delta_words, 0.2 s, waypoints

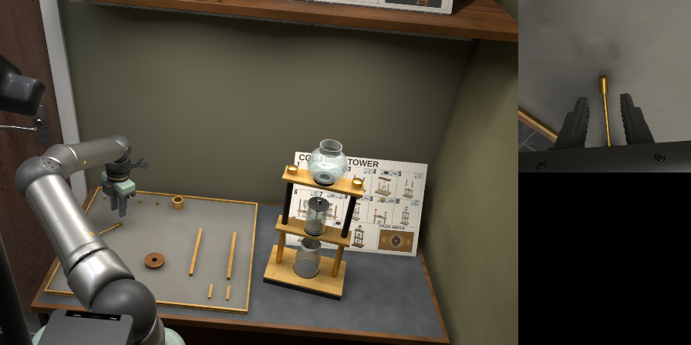R -353 1051 1203, -6 100 -6, 74 0 -67, 32. Base. Camera 1910, 5 59 81, 100 -8 0

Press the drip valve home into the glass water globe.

R right 0 tipaway 0 B500500500
